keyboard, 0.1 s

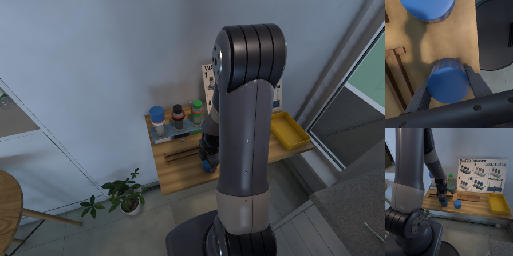R 69 695 390, 0 100 0, 41 0 -91, 57. Base. Head -17 50. Camera 719, 0 76 65, 100 0 0

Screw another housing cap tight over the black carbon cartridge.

> r7 x4
